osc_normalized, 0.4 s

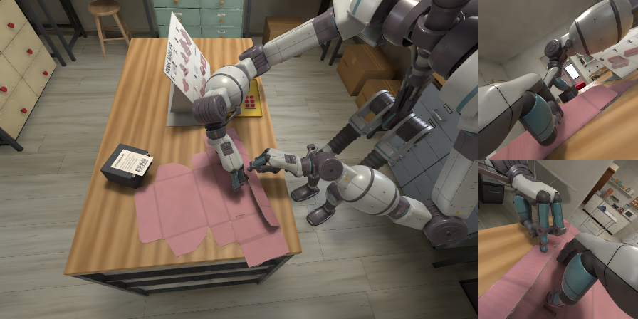R 677 -44 843, 0 0 -100, 0 100 0, 77, tips 21 10 153, 29 105 154, 5 108 154. L 606 -15 869, 64 -33 -69, -62 32 -72, 0, tips 30 -54 100, 26 -60 154, 8 -54 93. Base. Camera 885 335 1574, -30 -48 -83, -89 45 6

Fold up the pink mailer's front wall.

[0.000, 0.000, 0.000, 0.000, 0.000, 0.000, -0.36, 0.000, 0.000, 0.000, 0.000, 0.000, 0.000, 0.000, 0.000, 0.000, -0.034, 0.014, 0.027, 0.005, 0.017, -0.002, 1.00, 0.000, 0.000, 0.000, 0.000, 0.000, 0.000, 0.000, 0.000, 0.000, 0.000, 0.000, 0.000]
